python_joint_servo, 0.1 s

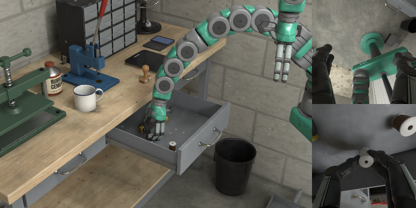R joints 5 17 8 19 -2 13 -129, 738 -338 54, 24 8 -97, -36 93 -1, 6, tips 0 -11 144, 12 14 146, -12 9 145. L joints -28 3 -1 16 1 36 90, 436 -3 488, 0 0 -100, -48 -88 0, 126, tips 0 75 145, 12 -74 147, -12 -74 147. Camera 1167 1023 1067, -27 -81 -52, -95 30 2
right.servo_j([0.093, 0.295, 0.144, 0.340, -0.032, 0.224, -2.252])
right.gripper.move(0.006)
right.move_thumb(0.000, -0.011, 0.144)
right.move_index(0.012, 0.014, 0.146)
right.move_middle(-0.012, 0.009, 0.145)
left.servo_j([-0.491, 0.052, -0.011, 0.278, 0.022, 0.624, 1.571])
left.gripper.move(0.126)
left.move_thumb(0.000, 0.075, 0.145)
left.move_index(0.012, -0.074, 0.147)
left.move_middle(-0.012, -0.074, 0.147)

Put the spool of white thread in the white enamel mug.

right.servo_j([0.110, 0.266, 0.138, 0.343, -0.046, 0.249, -2.236])
right.gripper.move(0.000)
right.move_thumb(0.000, -0.002, 0.140)
right.move_index(0.012, 0.002, 0.142)
right.move_middle(-0.012, 0.005, 0.144)
